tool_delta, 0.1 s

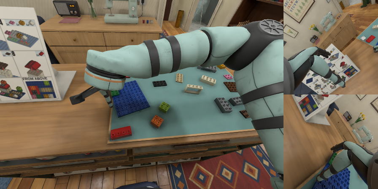R -117 305 246, 0 100 0, -47 1 88, 81, tips 13 -11 103, 18 88 105, 3 90 105. L -323 18 211, 0 100 0, 14 0 -99, 81, tips 13 10 103, 18 -89 104, 3 -90 105. Base. Head -9 32. Camera 350, 4 77 64, 100 -5 0

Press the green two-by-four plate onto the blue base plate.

R501500505500500500500t500500500i500501500m500500500 L500500500 B500500500
